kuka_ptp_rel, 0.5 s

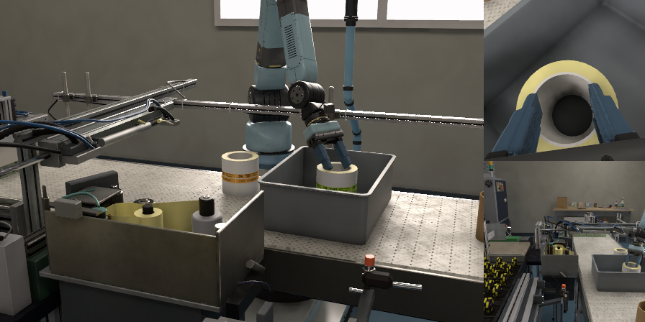R joints -30 14 5 142 147 18 19, 565 337 122, 41 52 -75, 79 -62 0, 54. Camera 2066 655 580, -89 -36 -28, -37 93 -1

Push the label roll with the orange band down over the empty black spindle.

PTP_REL {A1 0.15, A2 -0.13, A3 0.15, A4 -0.03, A5 -0.26, A6 -0.17, A7 0.21}
GRIP(44.0)
